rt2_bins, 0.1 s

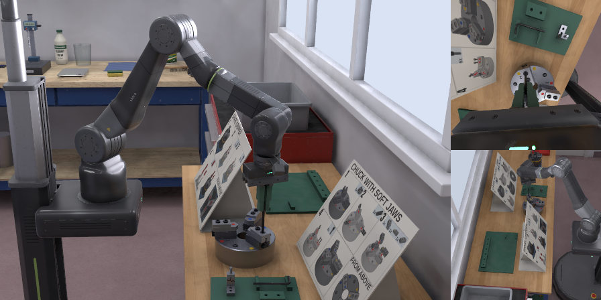R 525 -323 178, -2 6 -100, -96 -29 0, 5. Base. Camera 332 -1647 805, 6 94 -33, 100 -6 1

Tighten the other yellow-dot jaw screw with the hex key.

0 128 128 132 128 128 128 254 128 128 128
